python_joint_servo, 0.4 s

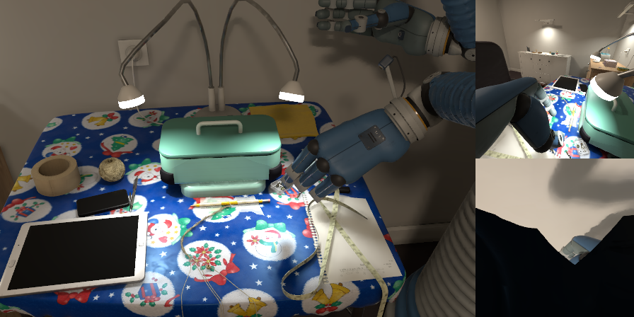R joints 110 -21 19 140 69 113 118, 510 -274 346, 100 3 4, 3 -100 -5, 154, tips 26 -17 196, 37 167 199, 7 168 200, -22 168 194. L joints 80 24 62 116 13 86 -19, 645 26 107, 41 -40 -82, -79 -60 -10, 29, tips 27 -35 197, 28 -109 199, 11 -70 118, -18 -65 105. Torso joints 330. Camera 842 759 674, -7 -82 -57, -100 10 -1
right.servo_j([1.915, -0.364, 0.323, 2.449, 1.208, 1.977, 2.064])
right.gripper.move(0.154)
right.move_thumb(0.026, -0.017, 0.196)
right.move_index(0.037, 0.167, 0.199)
right.move_middle(0.007, 0.168, 0.200)
right.move_ring(-0.022, 0.168, 0.194)
left.servo_j([1.396, 0.420, 1.085, 2.032, 0.235, 1.499, -0.333])
left.gripper.move(0.029)
left.move_thumb(0.027, -0.035, 0.197)
left.move_index(0.028, -0.109, 0.199)
left.move_middle(0.011, -0.070, 0.118)
left.move_ring(-0.018, -0.065, 0.105)
torso.move(0.330)

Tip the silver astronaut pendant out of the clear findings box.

right.servo_j([1.915, -0.365, 0.321, 2.450, 1.207, 1.979, 2.067])
left.servo_j([1.399, 0.230, 1.164, 1.803, 0.574, 1.452, -0.552])
left.gripper.move(0.032)
left.move_thumb(0.026, -0.035, 0.198)
left.move_index(0.027, -0.115, 0.199)
left.move_middle(0.011, -0.070, 0.121)
left.move_ring(-0.018, -0.065, 0.107)
